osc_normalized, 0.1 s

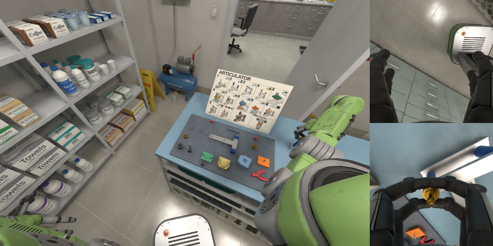R 385 -704 78, 0 1 -100, -87 -49 0, 0, tips 19 -6 128, 18 3 129, -18 5 129, -18 -5 129. L 202 461 87, 0 0 -100, 0 -100 0, 126, tips 18 74 147, 18 -74 147, -18 -74 147, -18 74 147. Base. Head -10 50. Camera 109 -16 698, 63 -11 -77, -17 -98 0

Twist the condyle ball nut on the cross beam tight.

[-0.002, 0.001, 0.000, 0.001, 0.001, -0.332, 1.00, 0.000, 0.000, 0.000, 0.000, 0.000, 0.000, 0.000, -0.008, 0.001, 0.000, 0.000, 0.000, 0.000, 0.000, 0.000, 0.000, 0.000, 0.000, -1.00, 0.000, 0.000, 0.000, 0.000, 0.000, 0.000, 0.000, 0.000, 0.000, 0.000, 0.000, 0.000, 0.000, 0.000, 0.000, 0.000, 0.000]
